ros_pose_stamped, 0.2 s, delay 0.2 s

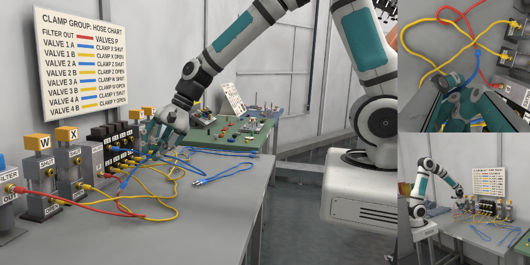R 606 120 151, 37 32 -87, 82 -55 15, 16, tips 0 -11 149, -20 6 93, 16 22 147, -6 7 147, 12 4 124. Base. Camera 159 806 393, 40 -89 -22, -91 -41 1
pose: {position: {x: 0.6061, y: 0.1203, z: 0.1510}, orientation: {x: -0.843, y: -0.474, z: -0.250, w: 0.052}}
gripper: {position: 0.0155}
thumb: {thumb_x: 0.0000, thumb_y: -0.0114, thumb_z: 0.1486}
index: {index_x: -0.0200, index_y: 0.0062, index_z: 0.0933}
middle: {middle_x: 0.0156, middle_y: 0.0217, middle_z: 0.1466}
ring: {ring_x: -0.0061, ring_y: 0.0069, ring_z: 0.1471}
little: {little_x: 0.0120, little_y: 0.0036, little_z: 0.1242}
base: {forward: 0.0000, left: 0.0000, turn_left: 0.000}

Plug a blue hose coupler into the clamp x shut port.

pose: {position: {x: 0.5991, y: 0.1219, z: 0.1821}, orientation: {x: -0.838, y: -0.480, z: -0.254, w: 0.054}}
gripper: {position: 0.0010}
thumb: {thumb_x: 0.0000, thumb_y: -0.0059, thumb_z: 0.1457}
index: {index_x: -0.0200, index_y: 0.0062, index_z: 0.0934}
middle: {middle_x: 0.0153, middle_y: 0.0213, middle_z: 0.1467}
ring: {ring_x: -0.0037, ring_y: 0.0047, ring_z: 0.1457}
little: {little_x: 0.0123, little_y: 0.0038, little_z: 0.1240}
base: {forward: 0.0001, left: -0.0001, turn_left: 0.000}
